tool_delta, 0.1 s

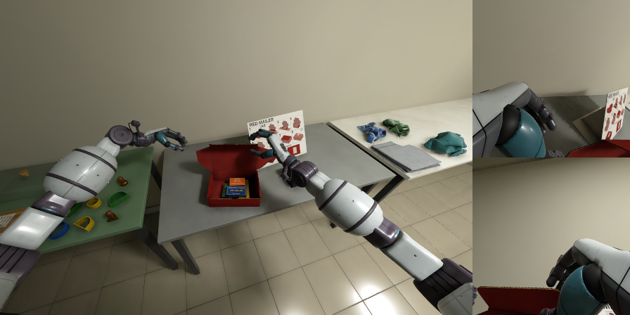R 77 445 581, -78 39 50, -1 -80 60, 38, tips 21 29 153, 29 88 154, 6 87 154. L -271 479 623, 82 57 -4, 2 -9 -100, 35, tips 22 -30 153, 30 -86 155, 6 -86 154. Base. Head 0 42. Camera 1517, 0 67 74, 100 0 0

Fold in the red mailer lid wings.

R497505486509500512501t500500500i500500500m500500500 L500500500500500500501t500500500i500500500m500500500 B500500500
